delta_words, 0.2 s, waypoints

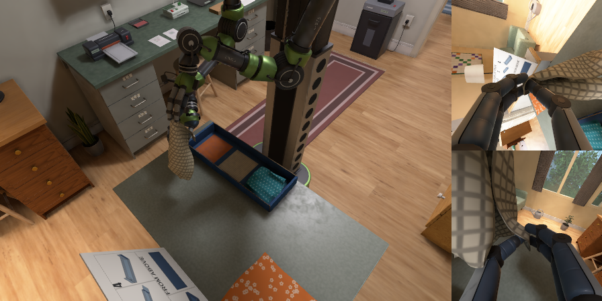R -250 754 684, -47 22 -85, -86 -32 39, 0, tips 0 -6 146, 12 5 147, -12 6 148. L -198 575 628, -30 47 -83, 11 88 46, 0, tips 0 5 147, 12 -6 148, -12 -5 148. Base. Camera 950, -5 77 64, 100 7 0

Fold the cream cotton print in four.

R left 12 up 7 away 17 tipaway 5 ccw 4 tipleft 4 open 1t500510495i500492496m500491497 L right 2 down 3 away 5 tipaway 1 cw 6 open 1t500489495i500508497m500510496 B500500500
